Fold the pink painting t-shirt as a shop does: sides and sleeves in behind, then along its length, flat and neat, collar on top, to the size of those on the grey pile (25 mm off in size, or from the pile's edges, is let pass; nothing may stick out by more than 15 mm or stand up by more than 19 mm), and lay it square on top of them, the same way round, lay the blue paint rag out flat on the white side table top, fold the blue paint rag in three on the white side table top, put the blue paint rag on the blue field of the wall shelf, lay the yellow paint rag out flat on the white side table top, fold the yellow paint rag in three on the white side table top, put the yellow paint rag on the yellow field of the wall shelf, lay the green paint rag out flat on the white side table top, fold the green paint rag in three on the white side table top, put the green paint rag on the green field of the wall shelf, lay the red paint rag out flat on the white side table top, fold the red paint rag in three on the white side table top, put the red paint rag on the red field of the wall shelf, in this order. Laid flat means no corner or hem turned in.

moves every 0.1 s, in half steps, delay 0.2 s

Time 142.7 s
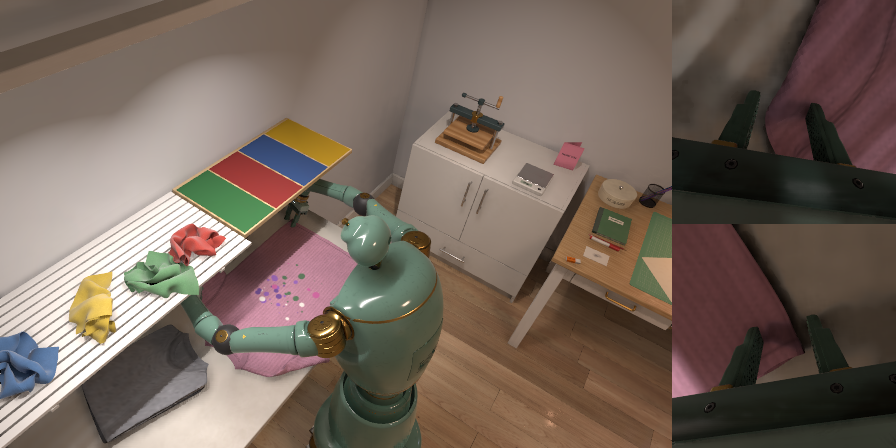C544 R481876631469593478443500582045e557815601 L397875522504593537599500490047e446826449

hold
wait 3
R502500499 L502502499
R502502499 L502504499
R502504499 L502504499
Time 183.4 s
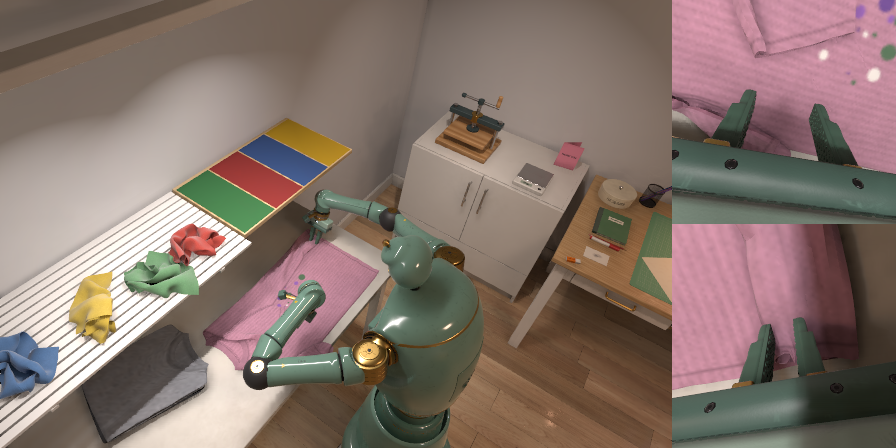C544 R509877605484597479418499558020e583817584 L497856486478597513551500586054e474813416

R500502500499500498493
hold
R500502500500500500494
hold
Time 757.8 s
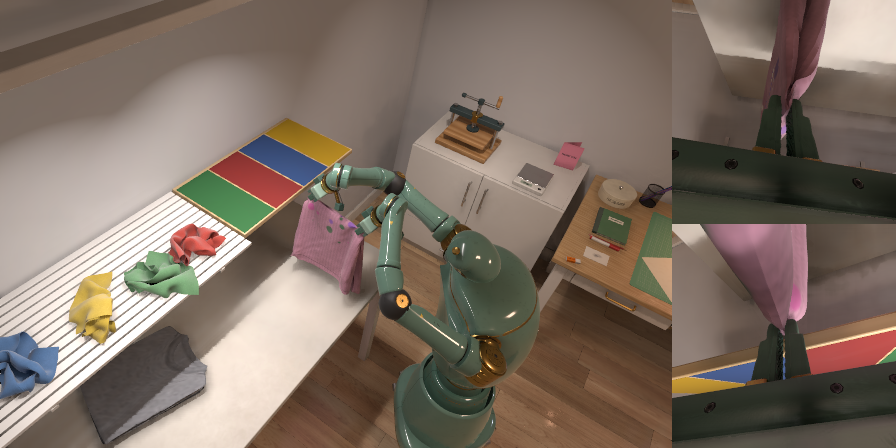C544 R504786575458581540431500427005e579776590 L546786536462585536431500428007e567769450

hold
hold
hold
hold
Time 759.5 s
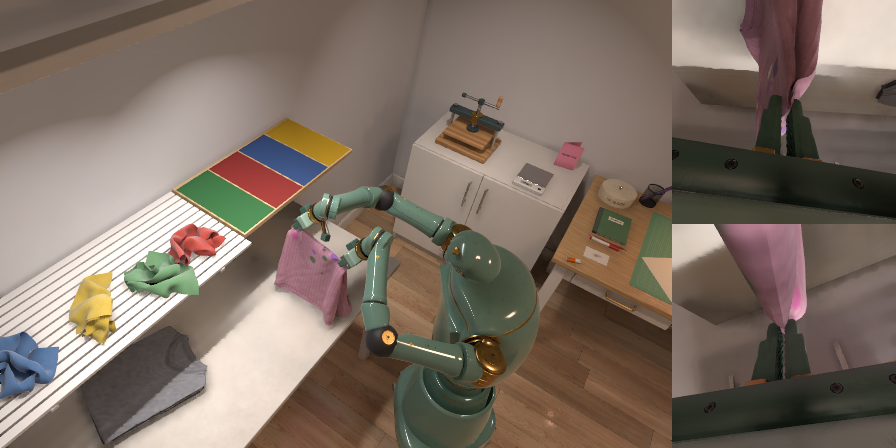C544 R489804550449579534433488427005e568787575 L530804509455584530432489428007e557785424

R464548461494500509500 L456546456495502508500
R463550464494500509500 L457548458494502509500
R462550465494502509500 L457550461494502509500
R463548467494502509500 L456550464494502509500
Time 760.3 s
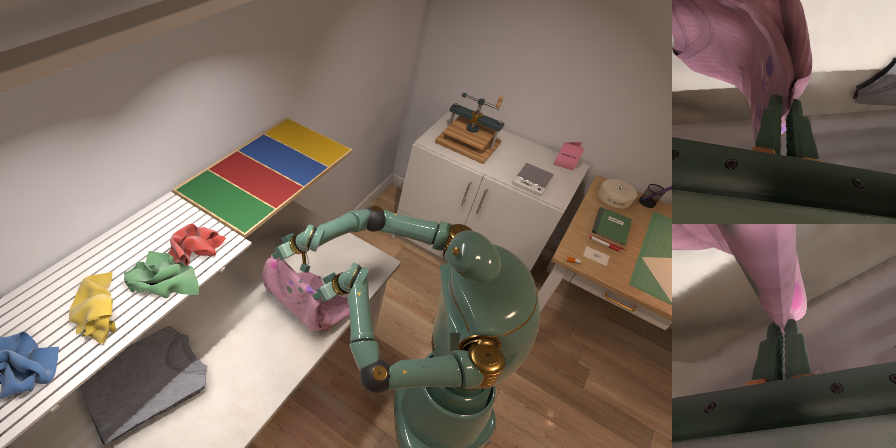C544 R473824535441576528434475429004e562798563 L511824492447581525431477431007e556803411

R463548471492502510500 L455546462492502510500
R461548475492500510500 L454548465494502509500
R468538480493500507500 L463538471494502506500
R479524485494500506500 L477526482496500505500
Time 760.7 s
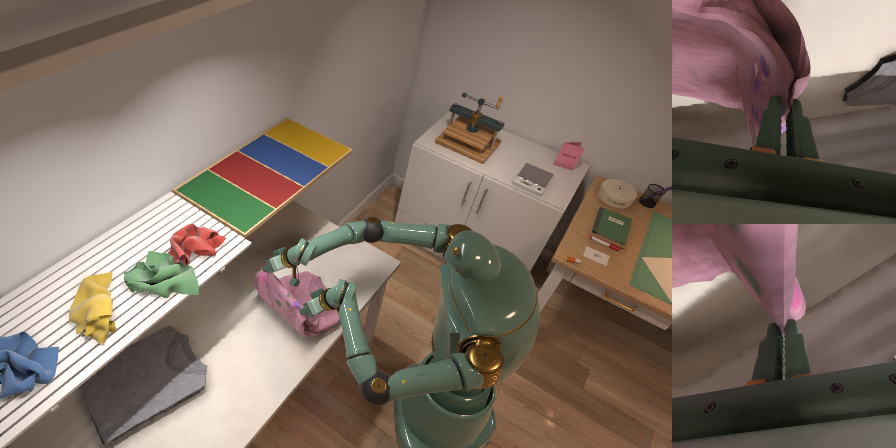C544 R464836528437574524435467432004e560804553 L501835484443579522431469434007e558812407

R490510492 L490512492498500504500
hold
R501498502
hold
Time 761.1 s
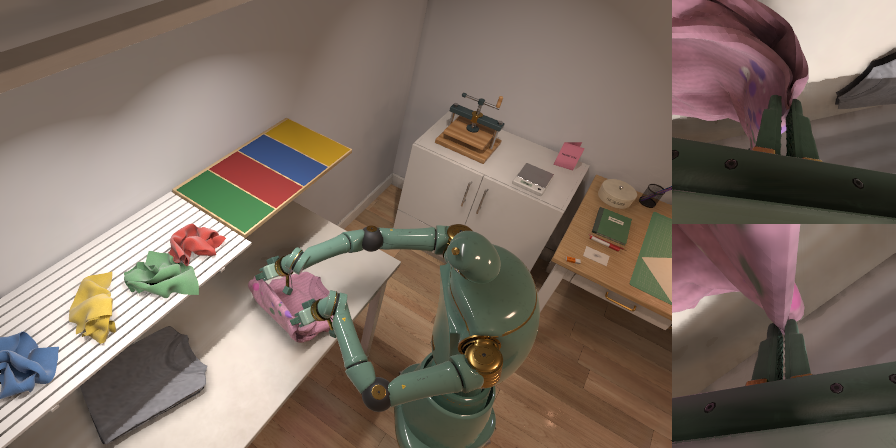C544 R459842525434572522436462433004e560806547 L495842479441578520432465436007e559816405

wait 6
R506498501 L506498501 B501501500
R508498502 L508498502 B503501500
R509500504 L509498504 B505502500
R512500504498500501500 L513500506 B506502500
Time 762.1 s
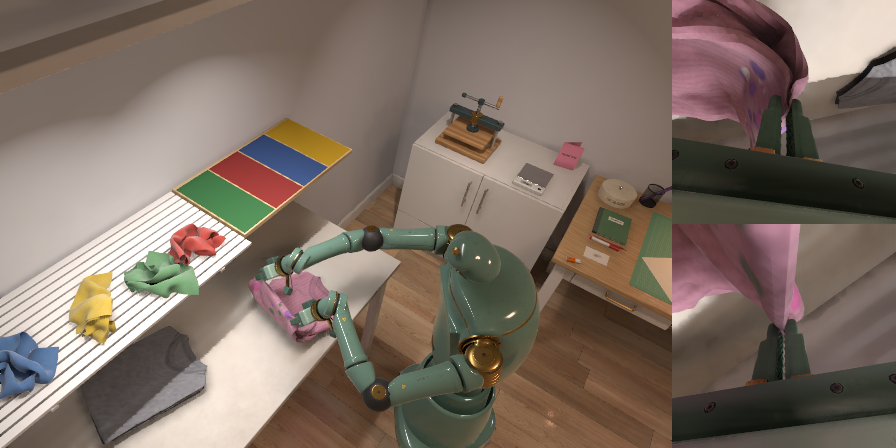C544 R460842525434572522436462433004e559806548 L495841479441578520432464436007e558816405

R516498507 L517498504 B507503500
R520498509 L520498506 B509504500
R522498505e504496528 L521498508 B510504500
R523500507 L521500508 B511504500
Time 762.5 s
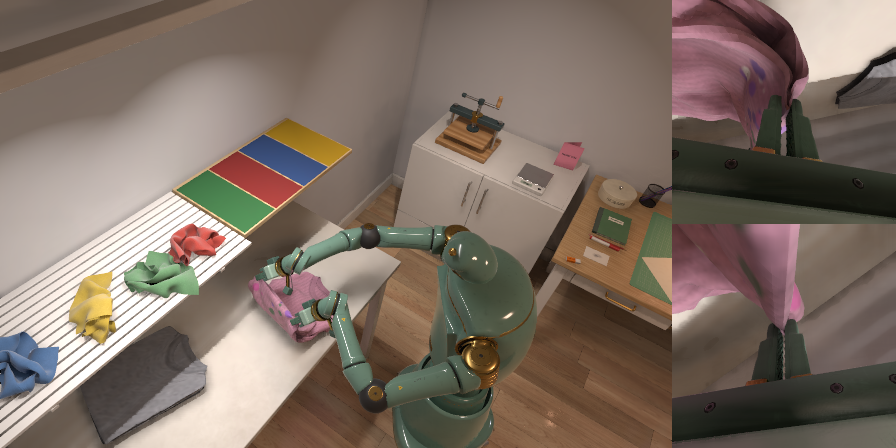C544 R459842525434572521436461433004e558807551 L495842479440578520432464436007e556816404

R526496512 L527498509 B512505500
R528500511 L529500508 B513505500
R529500508 L530500510 B514505500
R530500510 L531498511 B515506500
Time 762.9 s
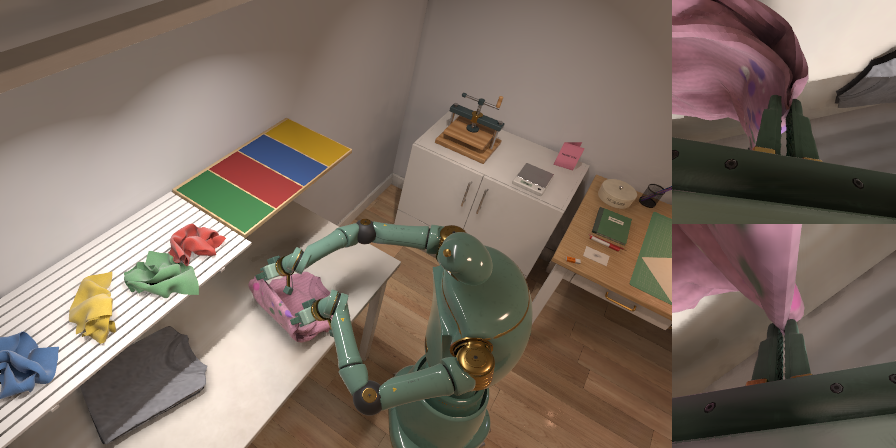C544 R460842525434572521436461434004e554807557 L495841479440578520432464436007e552816402

R531498511 L531498511 B515506500
R531498511 L531498509 B515506500
R531500511 L531498511 B515506500
R531498511 L531498511 B515506500
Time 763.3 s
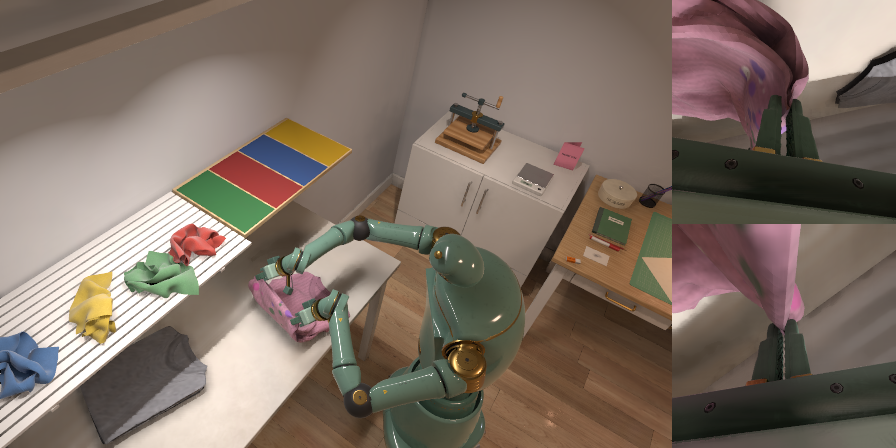C544 R459842525434572521437461433004e550808562 L495842479440578520432464436007e545815400

R531498511 L531500511 B515506500
R531498511 L532498510 B514506500
R527500509 L530498510 B513505500
R528498511 L530498510 B513505500
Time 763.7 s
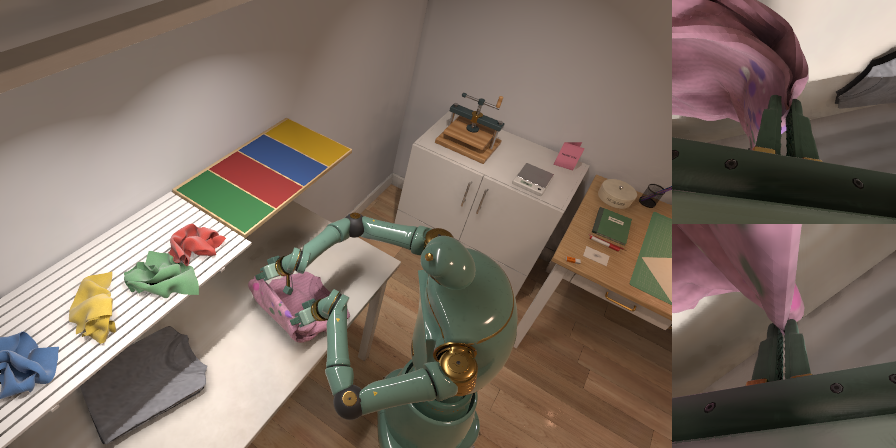C544 R459842525434572521437461433004e545809566 L495842479440578520432464436007e538815398

R527498509 L525500510 B513505500
R523500507 L521500508 B512505500
R521498508 L523498507 B510504500
R519500507 L520498506 B509503500
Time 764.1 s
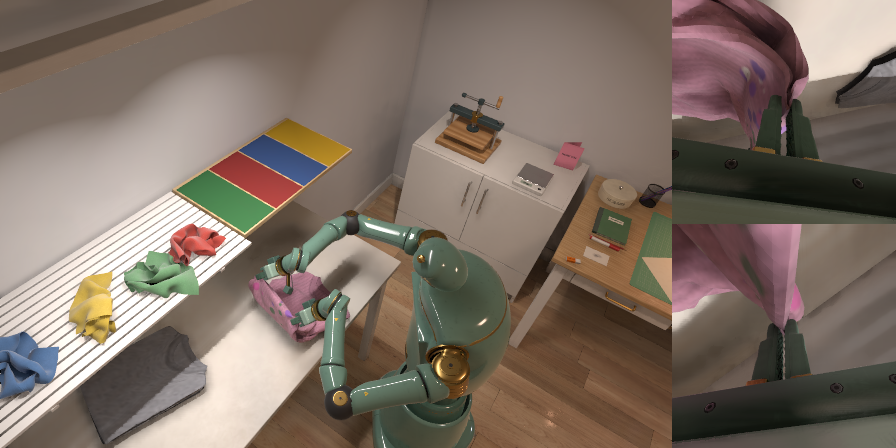C544 R459842525434572521437461433004e542810569 L495842480440578520432464436007e532814398

R518498506 L519498507 B508503500
R512500504 L513500506 B506503500
R511498503 L511498503 B505502500
B504501500
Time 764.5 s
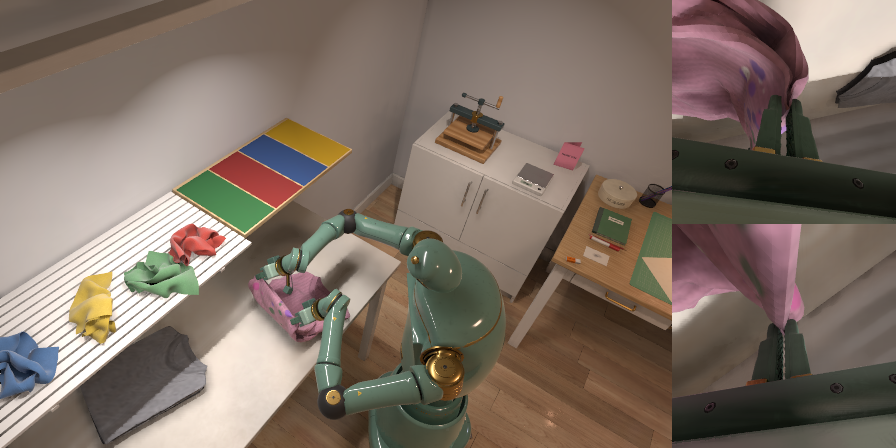C544 R459842526434572521436461434004e539810571 L495842480440578520432464436007e527813398

R504498502 L504498502
L503500501
hold
hold
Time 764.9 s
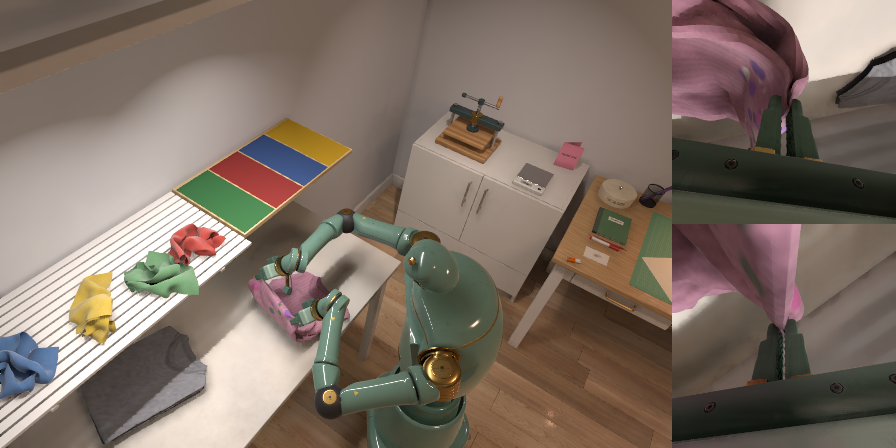C544 R459842525434572521436461433004e538810572 L495842480441578520432464436007e525813398

hold
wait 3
R494506494 L495506496
R487514487499500503500 L486514490499500503500
R478524480498498504500 L477524482498498504500
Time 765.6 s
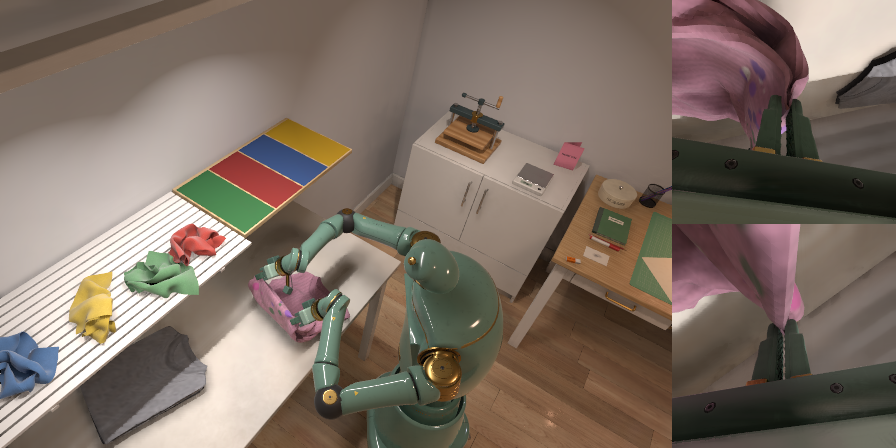C544 R459842525434572521436461434004e538810572 L495842480441578520432464436007e525813398

R472532477498498504500 L470530479498498504500
R467536473498498504500 L466534476498498504500
R466536472496498505500 L468536475498498504500
R467534473496498505500 L471534476497498507500
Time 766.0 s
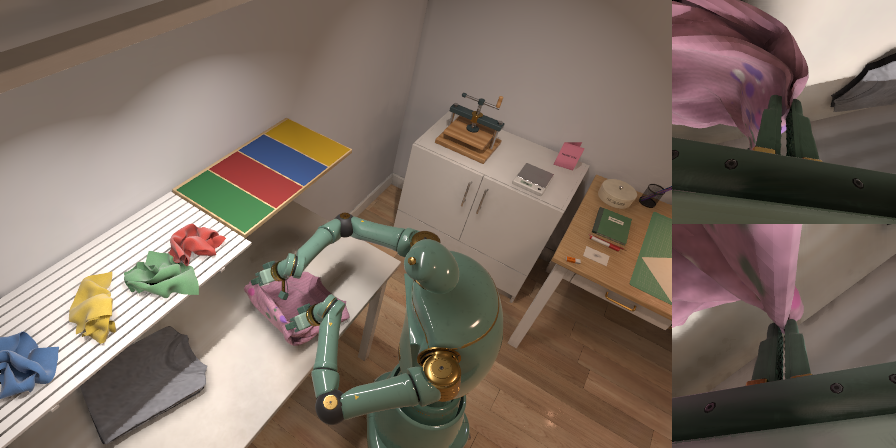C544 R455847522433571520437459433004e537813567 L490847476439577518433462436007e527817395

R468536475496498505500 L471534476497498507500
R469532472494498506500 L467534473496498505500
R469532472493496507500 L466536472494498506500
R467532473493496507500 L466534472494498506500
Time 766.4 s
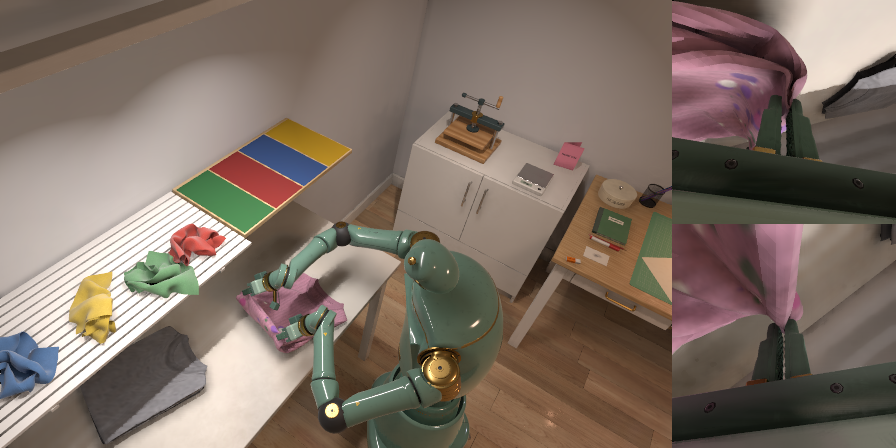C544 R447856516431570518439456434004e534817560 L483855471436575516436459435007e529822391

R469530472493496507500 L469532472493498504500
R476524477 L476524477495498503500
R483516484496498505500 L483516484498498504500
R493506493
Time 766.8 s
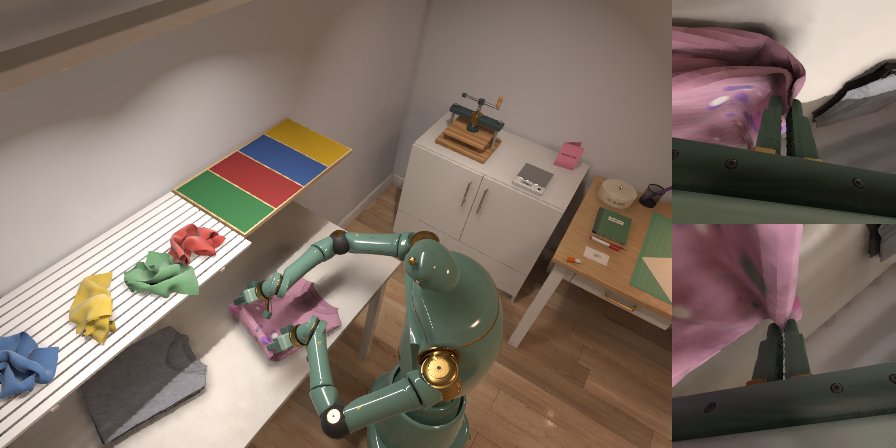C544 R439864510427568512443450435004e532821551 L474863464433574511438453437007e531825389

L499502498
hold
hold
L503498501
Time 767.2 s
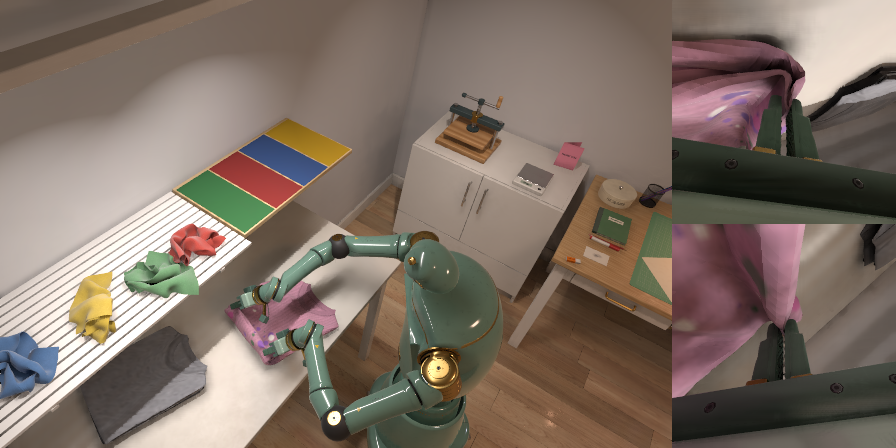C544 R437865508426567511444448435004e532822550 L473865463432573510439452436007e531826388

R500498500
R499506498499500498500 L499504498
R496518498 L495514496
R495526496499500498500 L495524496499500498500
R493528497500498496500 L497526495
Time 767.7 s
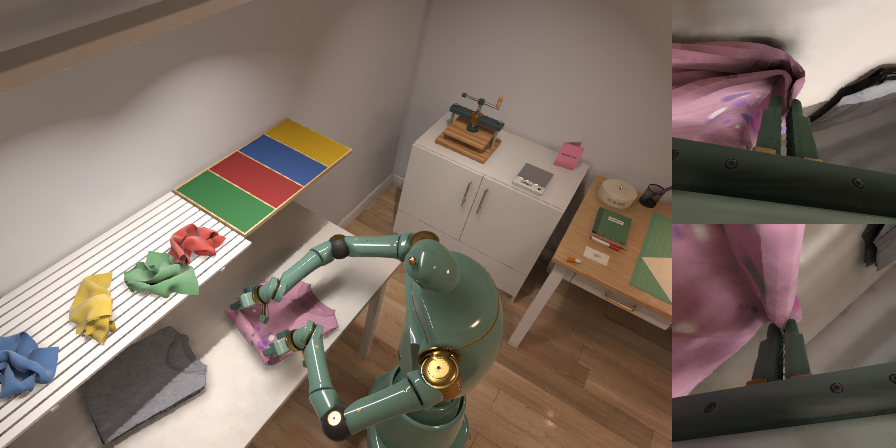C544 R437867508427567511443449436004e532822549 L472866463432573510439452436007e531827388

R494528494 L497524495
R494526494499500498500 L495524492499500498500
R491518494499500498518 L495520492499500498515
R491506494 L493506493
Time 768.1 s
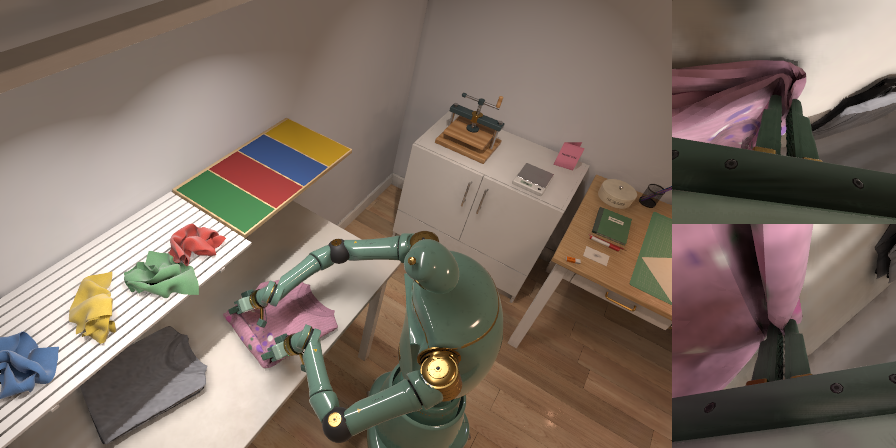C544 R435873507428569510443450435004e532824546 L471872462433574509439453437007e532828388

R490502492501500497518 L489498490500500500532
R484498489 L484496489
R486488492500500496512 L489484490499500494511
R491458494500500493500 L499454494500500488500
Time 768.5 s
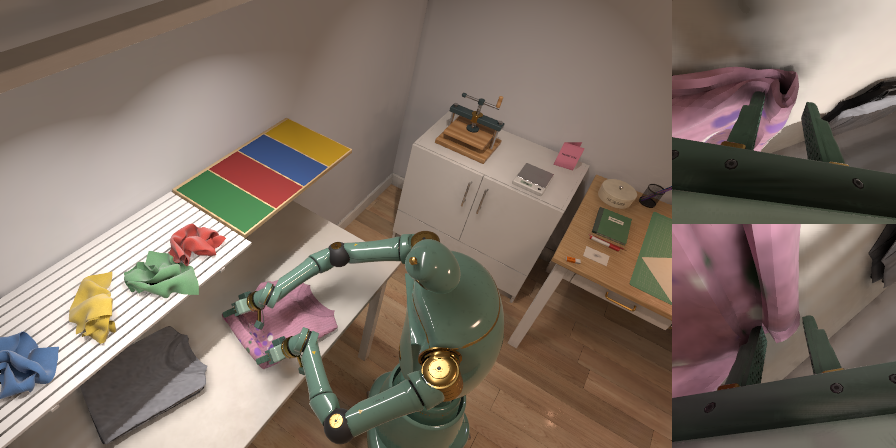C544 R433872505429570510442450435038e531823539 L469872460433574510439453437039e532828387

R500436500502500492500 L506432499500500486500
R504422500502498492500 L510424501500498486500
R504422500504500491500 L513426502500498486500
R503424501504500491500 L512428500501498483500
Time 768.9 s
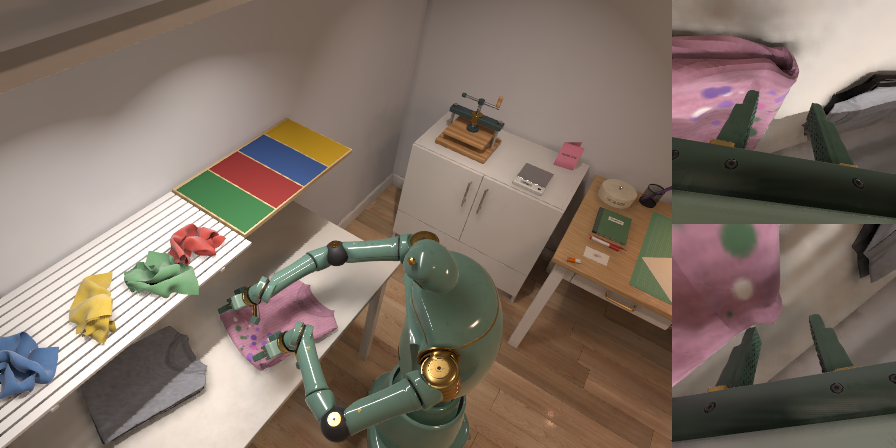C544 R432860504433574510440455434049e529817539 L470859459441580509435459436049e530820387

R503440501502498492500e493458493 L509440499502500487500
R501470502 L507468500
L502492499499500498500
R500500500
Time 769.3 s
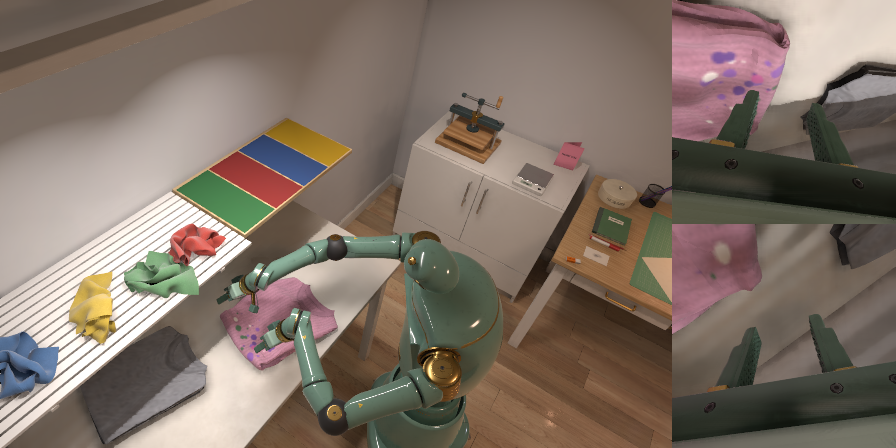C544 R432848504437577511438459433049e528810537 L471848459447584510432465436049e528813387

hold
B498498499
B492491497
B484482495
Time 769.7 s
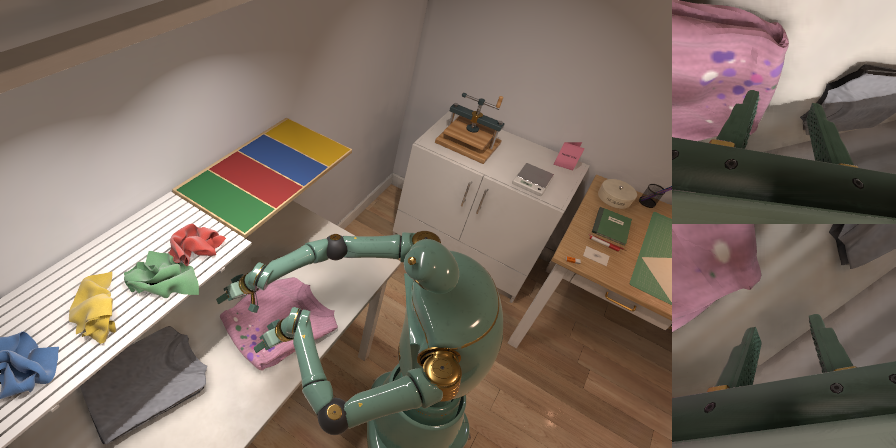C544 R432848504437577511438459433049e528809537 L471848459448585510432465436049e528812387

L506496506 B477473493
B472467491
B468463489
B467463489
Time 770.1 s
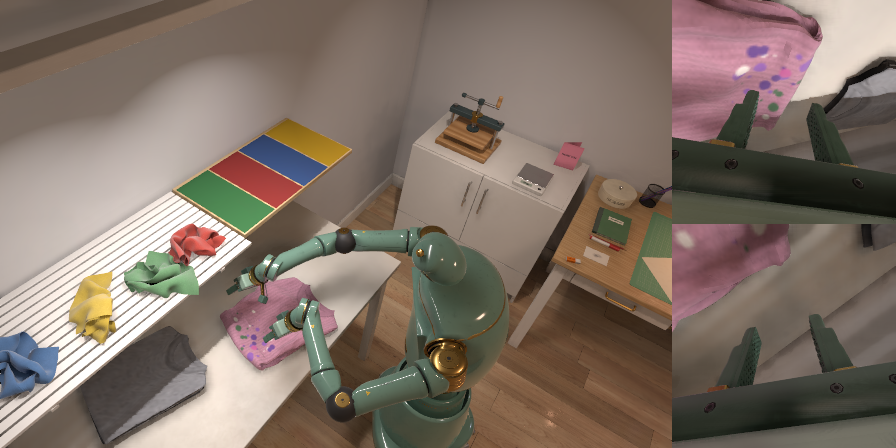C544 R441848517438577512437459434049e536809545 L479848470448585511430465437049e533812396

B468465490
B472468491
B479475493
B485483495
